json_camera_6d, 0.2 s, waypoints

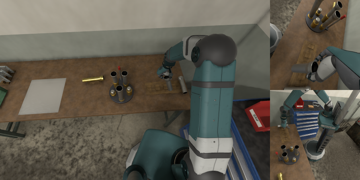R 225 -85 880, 56 46 69, -75 -6 66, 26, tips 15 19 125, 15 74 126, 7 45 63. Base. Camera 1737, 0 -48 -88
{"arm": {"position": [0.225, -0.085, 0.880], "rotation": [-0.348, 0.885, -0.310, -0.750, -0.064, 0.658], "gripper": 0.026, "thumb": [0.015, 0.019, 0.125], "index": [0.015, 0.074, 0.126], "middle": [0.007, 0.045, 0.063]}, "base": [0.000, 0.000, 0.000]}

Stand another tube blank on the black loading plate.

{"arm": {"position": [0.202, -0.085, 0.875], "rotation": [-0.456, 0.860, -0.231, -0.719, -0.202, 0.665], "gripper": 0.010, "thumb": [0.016, 0.032, 0.122], "index": [0.016, 0.060, 0.122], "middle": [0.007, 0.045, 0.063]}, "base": [0.000, 0.000, 0.000]}
